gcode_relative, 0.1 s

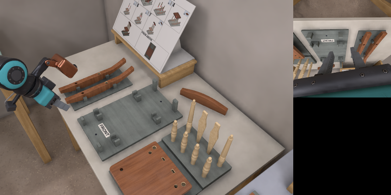R 727 -112 868, 43 -19 -88, 31 95 -6, 44. Base. Camera 337 -621 1514, 61 30 -73, 44 -90 0

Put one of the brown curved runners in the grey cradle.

G91 G1 X14.8 Y5.6 Z-7.3 A-0.4 B-2.0 C-1.2 S44.4
